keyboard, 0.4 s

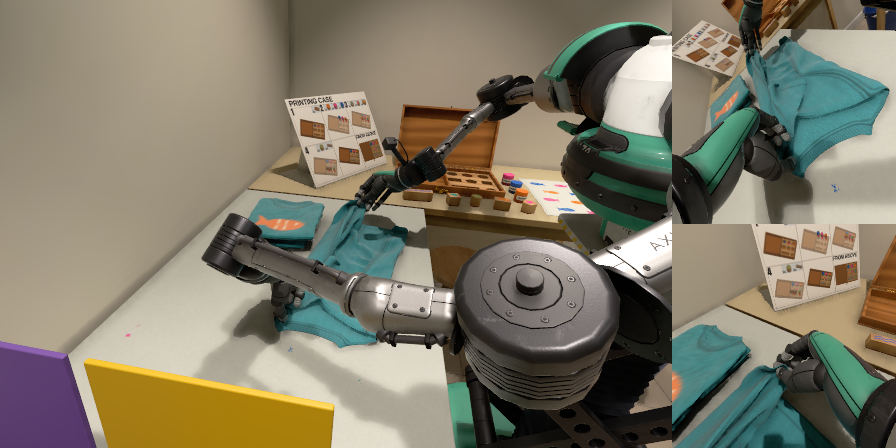R 84 382 849, -61 79 -7, -11 0 99, 0, tips 17 48 122, 25 55 126, 5 50 124, -13 48 121, -28 50 110. L -64 422 474, 2 100 5, -36 5 -93, 26, tips 15 -26 124, 21 -67 126, 4 -67 125, -13 -68 122, -28 -70 109. Base. Camera 438, 2 47 88, 100 -5 0

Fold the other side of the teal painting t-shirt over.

R> d8 f2 s3 l1 L> z4
